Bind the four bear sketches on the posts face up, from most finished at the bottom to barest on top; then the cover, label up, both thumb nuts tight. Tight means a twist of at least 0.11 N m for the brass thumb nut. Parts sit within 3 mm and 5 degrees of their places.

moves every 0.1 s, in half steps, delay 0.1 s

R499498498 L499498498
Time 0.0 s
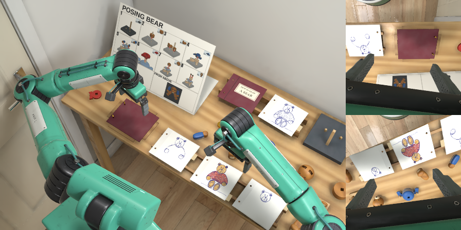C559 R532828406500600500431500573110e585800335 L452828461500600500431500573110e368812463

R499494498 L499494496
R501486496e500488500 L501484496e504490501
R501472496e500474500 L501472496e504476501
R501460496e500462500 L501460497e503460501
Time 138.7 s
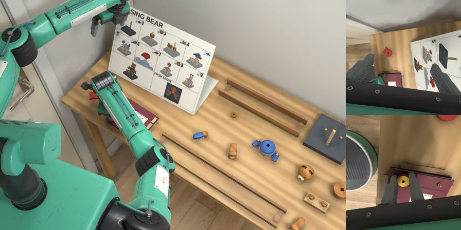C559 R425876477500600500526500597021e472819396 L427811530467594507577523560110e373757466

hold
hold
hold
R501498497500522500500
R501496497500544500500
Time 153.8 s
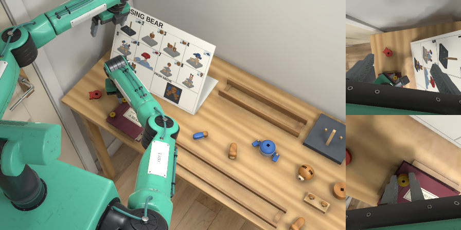C559 R436873492500600500600500508022e477796410 L427811530467594507577523560110e373757466

R505504492
hold
R505504490
R503504490
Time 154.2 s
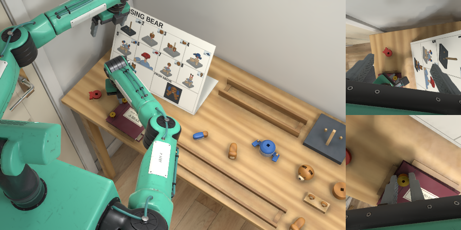C559 R437873492500600501600500508022e479796410 L427811530467594507577523560110e373757466

R501504491
R498504494
R496506495
R494504496
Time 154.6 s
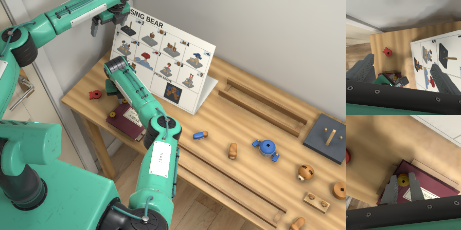C559 R437873492501600501600499508022e478796410 L427810530467594507577523560110e373757466

R492504496
R491504499
R494504500
R500500500
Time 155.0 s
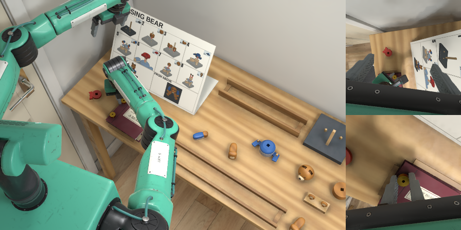C559 R435874492500600500600500508022e476796410 L427811530467594507577523560110e373757466

R502498495
R502500495
R502502495500500500500
R501502497
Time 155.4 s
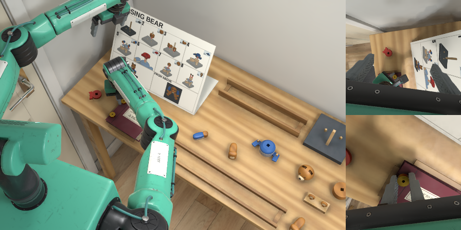C559 R436875492500600500600500508022e476796410 L427811530467594507577523560110e373757466

R501504497
R501506496
hold
hold
hold
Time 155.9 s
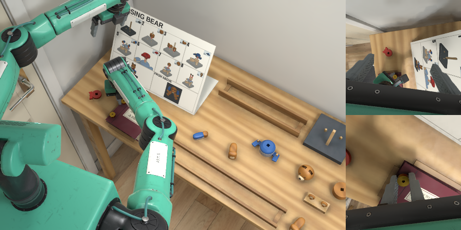C559 R436875492500600500600500508022e475796410 L427810530467594507577523560110e373757466

R502506495
R502504495498500501500
hold
R501498497502500499500
hold
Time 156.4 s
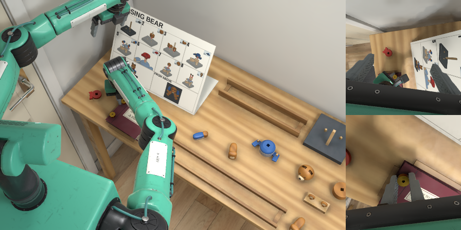C559 R436875492500600500600500508021e475796410 L427811530467594507577523560110e373757466

hold
hold
hold
R501498496500550500504
R501498496500600500500
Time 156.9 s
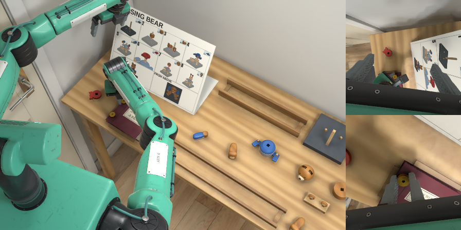C559 R436875492500600500600500496022e475797410 L427811530467594507577523560110e373757466

R501498496500622500500
R501498496502624499500
R501498496502626499500
R501498496501626502500e490500502
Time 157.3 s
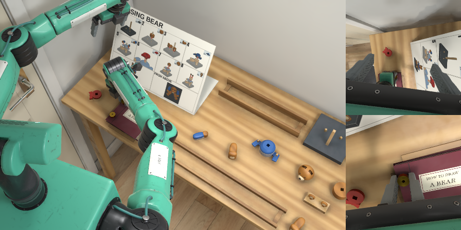C559 R436875492501600500560500420022e475799409 L427811530467594507577523560110e373757466

R501498496501624502500
R501498496500624500500
R499498496500624500500
R499498496503624501500
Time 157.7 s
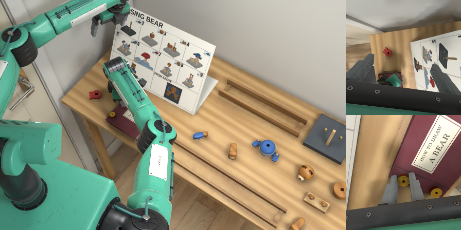C559 R436875492501600500486500401022e474799409 L427811530467594507577523560110e373757466

R499498498503626501500
R499498498500626500500
R499498498500624500500e485496499
R499498498503624501500
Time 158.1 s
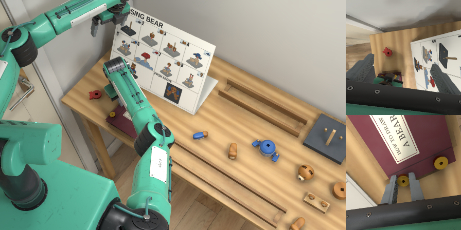C559 R436875492501600499409500459022e472802408 L427810530467594507577523560110e373757466

R501498497503624501500
R501498497502626499500
R499498498500626500500
R499498498503624501500
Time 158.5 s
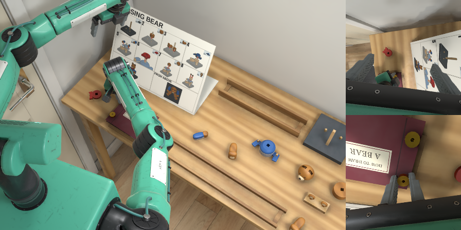C559 R436875492501600499411501546022e470804406 L427811530467594507577523560110e373757466

R501500497503624501500e490502502
R501500497503624501500
R501500497501626502500
R501498497500626500500
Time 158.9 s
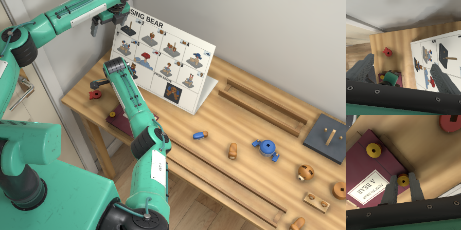C559 R436875492500600500481500598022e469805405 L427811530467594507577523560110e373757466

R501498497500624500500
R501498497502616499500
R501498497502576499500
hold
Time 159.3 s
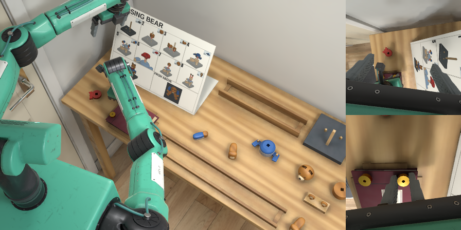C559 R436875492500600500554500584022e466807404 L427811530467594507577523560110e373757466

hold
hold
R501498497501450502514e507488508
R501498497501400502509
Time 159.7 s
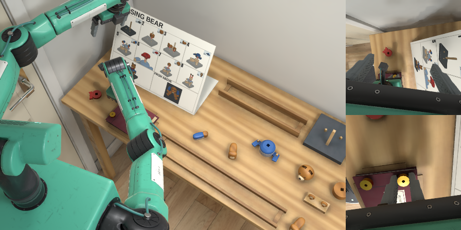C559 R436875492500600500553500585022e466807404 L427811530467594507577523560110e373757466

R503498497500378500500
R502498495500376500500
R502496495500374500500
R502496495500374500500
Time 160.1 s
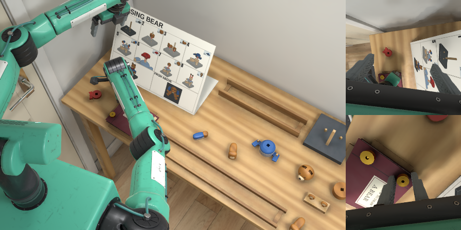C559 R436875492500600500469500595031e469806405 L427811530467594507577523560110e373757466

R502496495500376500500e506482511
R502498495500376500500
R503496497500376500500
R501496496500376500500
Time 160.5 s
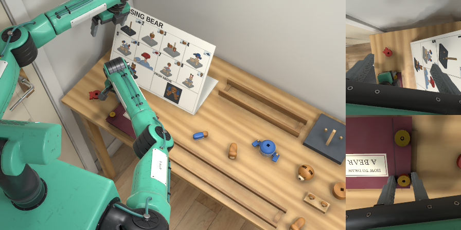C559 R436875492501600500403501525031e472804407 L427811530467594507577523560110e373757466

R499496496500376500500
R501498496498374501500
R501498496498374501500e495480510
R501498496500376500500
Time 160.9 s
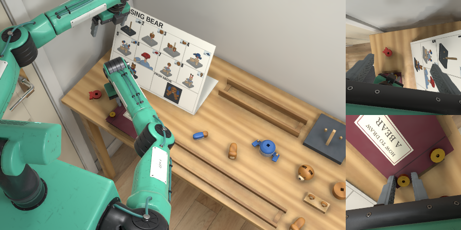C559 R436875492500600500420500440031e473801408 L427811530467594507577523560110e373757466

R503498497500376500500
R503498497500376500500
R501496497500376500500
R501498496500376500500
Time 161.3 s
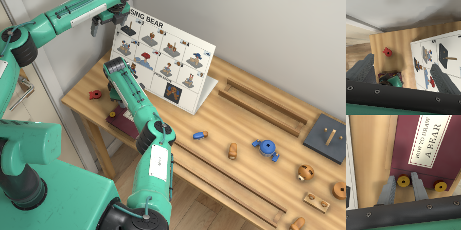C559 R436875492501600500497500400031e474800408 L427811530467594507577523560110e373757466

R501496496500374500500e499484509
R503496497500374500500
R504496499500376500500
R501498496500376500500
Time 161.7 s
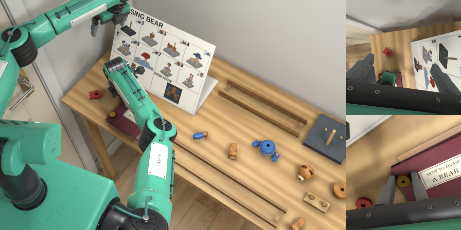C559 R436875492501600500576499435031e475798409 L427811530467594507577523560110e373757466

R501498496500374500500
R501496496500384500500
R501496496501426502500
R501496496501470502500
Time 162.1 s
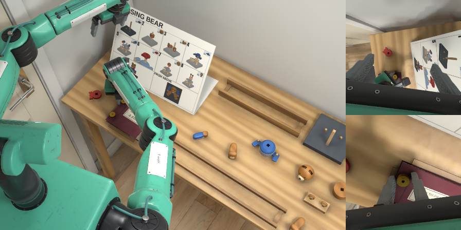C559 R436875492501600500600499503031e475797410 L427811530467594507577523560110e373757466

hold
hold
hold
hold
R501498497500550500485
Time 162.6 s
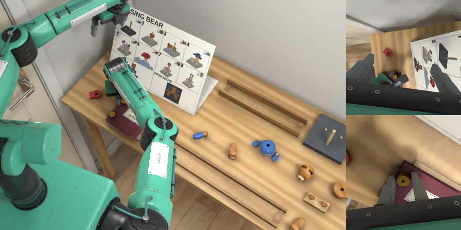C559 R436875492500600500600500508031e476797410 L427811530467594507577523560110e373757466

R501498497500600500500e485496501
R501498496500624500500
R502498495500624500500
R502498495500624500500
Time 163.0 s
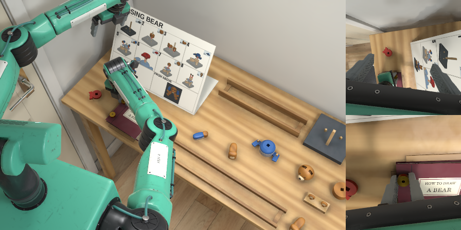C559 R436875492500600500576500435021e475798409 L427811530467594507577523560110e373757466

R502498495500624500500
R502498495500626500500
R502498495500626500500e487500500
R502498495500626500500
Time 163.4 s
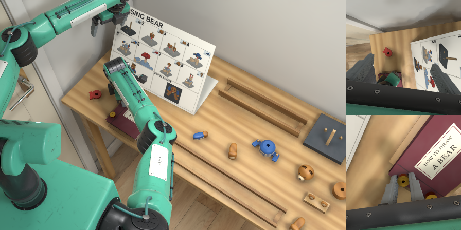C559 R436875492500600500497500400021e474800408 L427811530467594507577523560110e373757466

R502498495500624500500
R501498496500624500500
R501498496500624500500
R501498497500626500500
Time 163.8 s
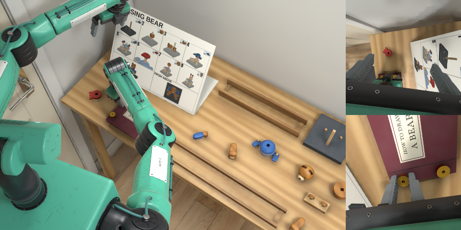C559 R436875492500600500420500440021e473802407 L427811530467594507577523560110e373757466

R503498497500626500500e487500500
R501498497500624500500
R503498497500624500500
R501498497502626499500
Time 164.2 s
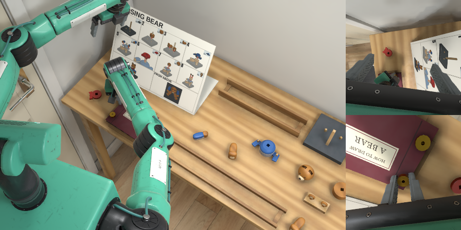C559 R436875492500600499403500525021e471803407 L427811530467594507577523560110e373757466

R501498497502626499500
R501498497502624499500e487500500
R501498497502624499500
R501498497500624500500
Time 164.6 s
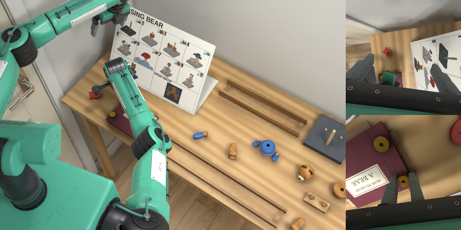C559 R436875492500600500459500591021e470805406 L427811530467594507577523560110e373757466

R501498497500624500500
R501498497502626499500
R501498497502618499500
R501498497502574499500
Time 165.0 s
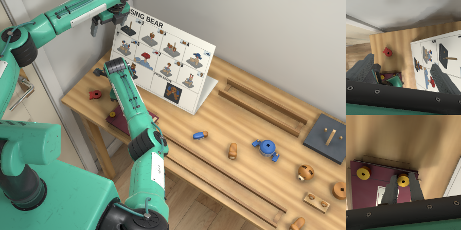C559 R436875492500600500545500590021e467807404 L427811530467594507577523560110e373757466

R501498497502528499500e498492505
hold
hold
R501498497500450500514
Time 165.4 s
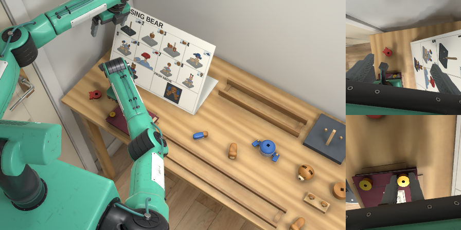C559 R436875492500600500555500583021e467807405 L427811530467594507577523560110e373757466

R501498496500400500510
R501498496501378502500
R502496495501376502500
R502496495500376500500
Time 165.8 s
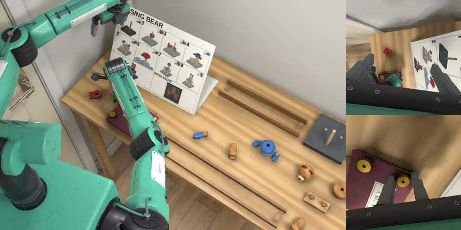C559 R436875492500600500481500598031e469806405 L427811530467594507577523560110e373757466

R501498496500374500500e506480511
R501498496500374500500
R503496497500376500500
R501496496500376500500
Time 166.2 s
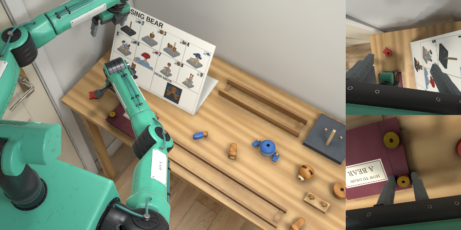C559 R436875492500600500411500546031e471804406 L427811530467594507577523560110e373757466

R501496496500376500500
R502496495500374500500
R503496497500374500500
R501496497500376500500e496478512
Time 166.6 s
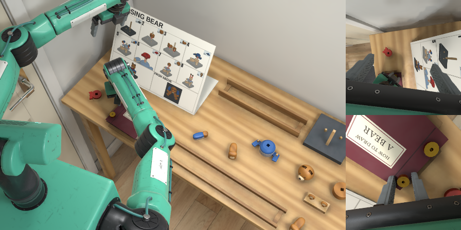C559 R436875492500600500409500459031e473803407 L427811530467594507577523560110e373757466

R501498497500376500500
R503498497500376500500
R502498495500376500500
R501496496500376500500
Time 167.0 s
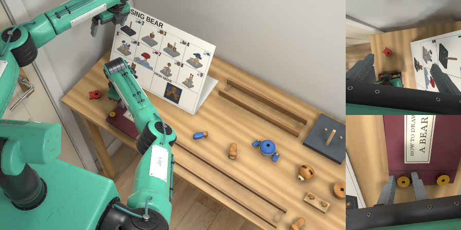C559 R436875492500600500475500403031e474800408 L427811530467594507577523560110e373757466

R501496496500374500500
R501496496500374500500
R501496496500376500500e497484510
R501496497500376500500
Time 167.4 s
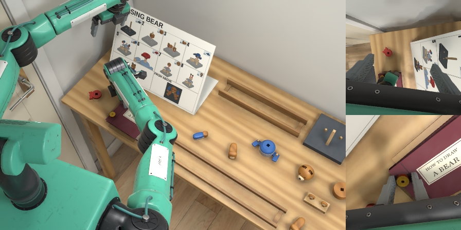C559 R436875491500600500560500420031e475799409 L427811530467594507577523560110e373757466

R501496497500376500500
R501498496500376500500
R501498496500384500500
R501496497500424500500
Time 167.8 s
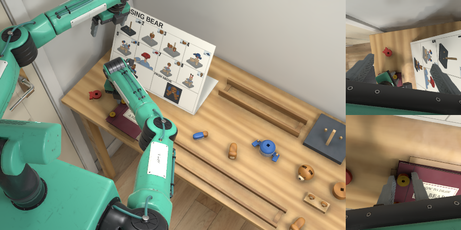C559 R436875492501600500600499495031e475797410 L427811530467594507577523560110e373757466

hold
hold
R502498495501500502500
hold
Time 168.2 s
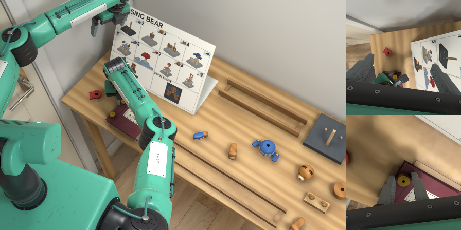C559 R436875492500600500600500508031e475797410 L427811530467594507577523560110e373757466

hold
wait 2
R499496496
R499496496
hold
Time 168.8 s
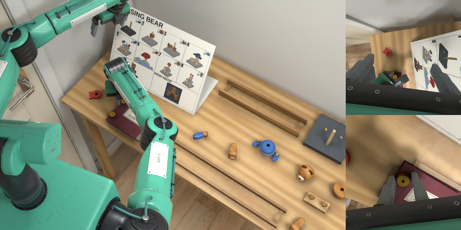C559 R436875492500600500600500508031e475797410 L427811530467594507577523560110e373757466

hold
R501498496502550499484
R501498496502600499500e490500502
R501498496500622500500
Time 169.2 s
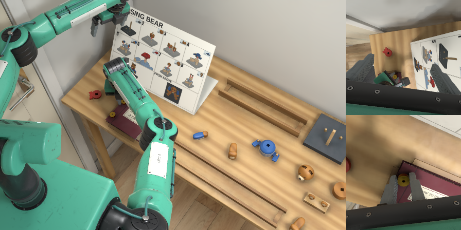C559 R436875492500600501597500474022e476797410 L427811530467594507577523560110e373757466

R501498496500624500500
R501498496500626500500
R501498496500626500500
R501498496500624500500
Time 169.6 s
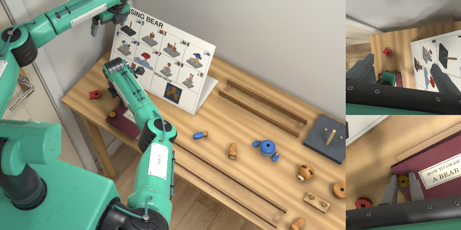C559 R436875492501600500540500409021e474799409 L427811530467594507577523560110e373757466

R501498496500624500500e487502498
R501500496501626502500
R501500496501626502500
R501500496500624500500
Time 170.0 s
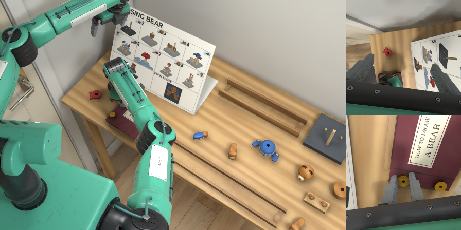C559 R436875492500600500454500411021e473801408 L427811530467594507577523560110e373757466

R501500496500624500500e487500500
R501500496500626500500
R502500495500626500500
R502500495500624500500
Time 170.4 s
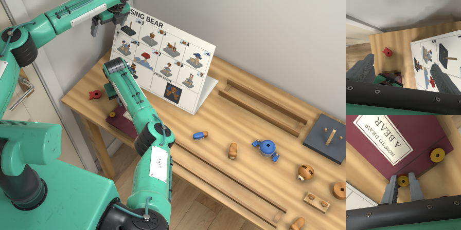C559 R436875492500600500402500481021e472802407 L427811530467594507577523560110e373757466

R501500496502624499500
R501500496502624499500
R501500496500626500500e486500497
R501500496501626502500
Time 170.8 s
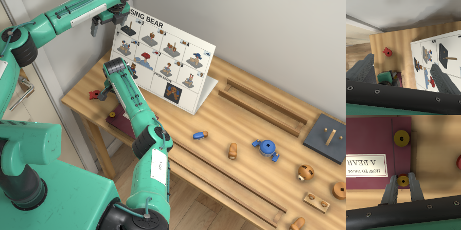C559 R436875492501600500424501565021e470804406 L427811530467594507577523560110e373757466

R501500496501624502500
R501498496500624500500
R501498496500624500500
R501500496502626499500e489502498
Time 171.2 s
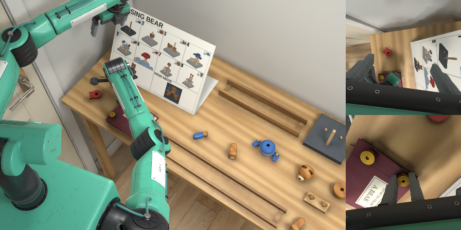C559 R436875492500600500503500600021e468806405 L427811530467594507577523560110e373757466

R502500495502618499500
R502500495500574500500
R502500495500528500500
hold
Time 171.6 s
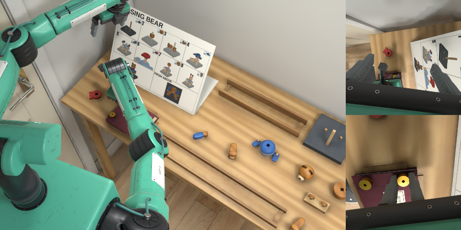C559 R436875492500600500555500583021e467807404 L427811530467594507577523560110e373757466

R501500496500500500500
R501498496
hold
hold
hold
R501498496500500500500
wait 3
R501498496500492500514
R501498496500450500510
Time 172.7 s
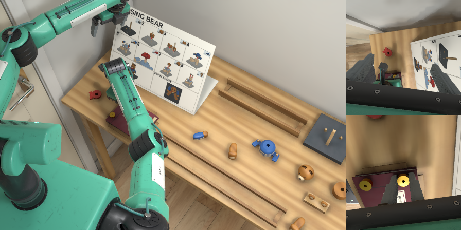C559 R436875492500600500556500583021e467807404 L427811530467594507577523560110e373757466

R501498497500404500500
R503496497500380500500
R503496497500376500500
R502498495500376500500
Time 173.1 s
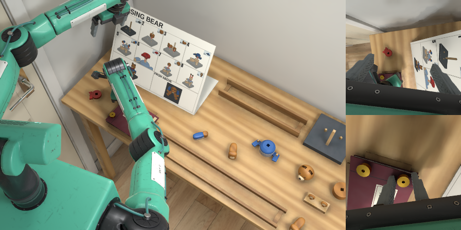C559 R435875491501600500491500600031e469806405 L427811530467594507577523560110e373757466

R502498495498376501500e504480511
R502498495498374501500
R503496497500374500500
R501498496500376500500
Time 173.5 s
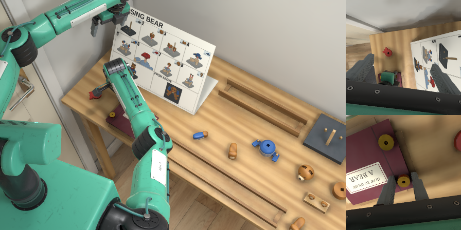C559 R436876491501600500417501555031e471804406 L427811530467594507577523560110e373757466

R501496496500376500500
R501496496498376501500
R501496497500376500500e500480511
R501496497500376500500
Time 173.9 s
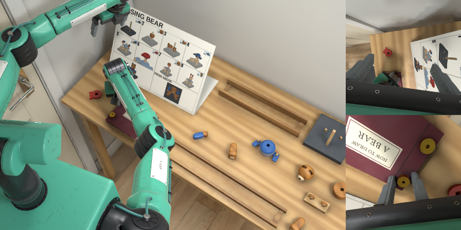C559 R436876491500600500405500470031e473802407 L427811530467594507577523560110e373757466

R502498495500374500500
R502498495500374500500
R501496496500376500500
R501496497500376500500
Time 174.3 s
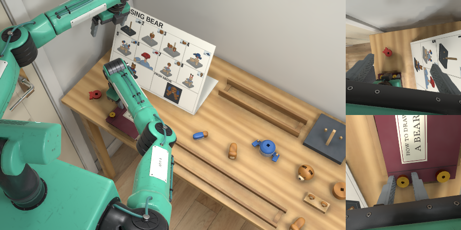C559 R436876491500600500465500406031e474801408 L427811530467594507577523560110e373757466

R501498496500376500500e500484511
R501498497500374500500
R501496497500374500500
R501496496500376500500
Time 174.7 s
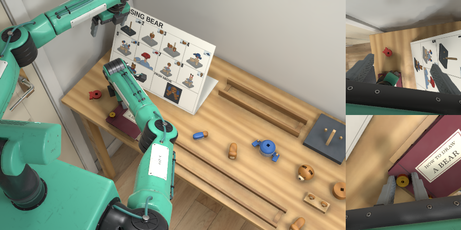C559 R436876491500600500551500414031e475798409 L427811530467594507577523560110e373757466

R501498496500376500500
R501498496500376500500
R501496496500384500500
R501496497500424500500
